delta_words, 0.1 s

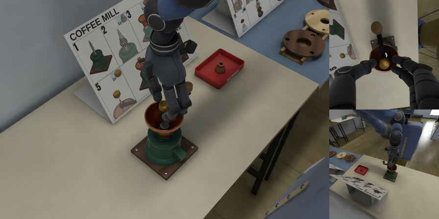R 0 662 571, 0 100 0, 55 0 -84, 40, tips 0 -32 176, 15 30 178, -15 31 178. Camera 873, 0 77 64, 100 0 0

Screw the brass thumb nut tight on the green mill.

R left 1 near 1 ccw 23 open 1t500500500i500500500m500500500
